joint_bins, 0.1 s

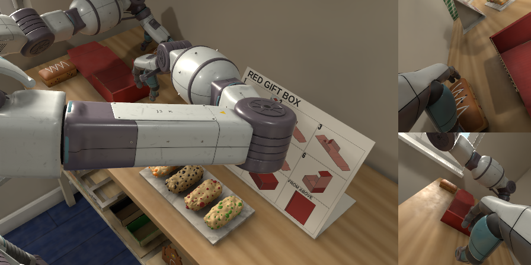R joints 82 41 -93 107 83 -34 -11, 591 46 137, 4 17 -98, 27 95 18, 49, tips 21 23 153, 30 93 154, 6 93 155. L joints 66 19 -31 35 72 -78 -92, 872 258 37, 14 2 -99, -10 100 0, 119, tips 21 34 140, 30 -149 141, 6 -150 141. Torso joints 564. Base. Camera -120 -759 938, 56 46 -68, 64 -77 0

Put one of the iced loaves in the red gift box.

128 128 128 128 128 128 128 106 128 128 128 128 128 128 128 128 128 128 128 128 128 128 128 128 255 128 128 128 128 128 128 128 128 128 128 128 128 128
